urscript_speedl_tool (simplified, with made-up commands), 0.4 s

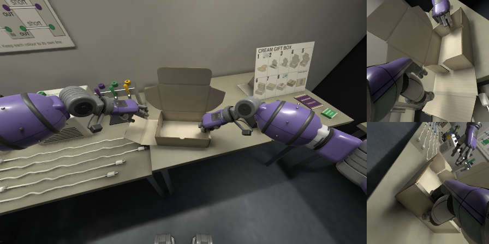R 120 477 353, 2 96 29, -100 1 3, 3, tips 15 42 124, 24 60 124, 7 60 124, -10 44 55. L -219 411 362, -10 96 26, -83 6 -55, 52, tips 15 -39 125, 21 -106 124, 4 -107 125, -9 -30 77. Base. Head 0 50. Camera 521, 0 76 64, 100 0 0

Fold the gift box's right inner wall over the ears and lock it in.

right: speedl(in_tool([0.000, 0.000, 0.000, 0.00, 0.00, 0.00]), a=5)
right: rq_move(255)
right: set_thumb([0.000, 0.000, 0.000])
right: set_index([0.000, 0.000, 0.000])
right: set_middle([0.000, 0.000, 0.000])
right: set_ring([0.000, 0.000, 0.000])
left: speedl(in_tool([-0.018, 0.176, 0.017, 0.19, 0.54, -0.35]), a=5)
left: rq_move(117)
left: set_thumb([0.000, 0.000, 0.000])
left: set_index([0.000, 0.000, 0.000])
left: set_middle([0.000, 0.000, 0.000])
left: set_ring([0.000, 0.000, 0.000])
set_base([0.000, 0.000, 0.000])
set_head([0.00, 0.00])
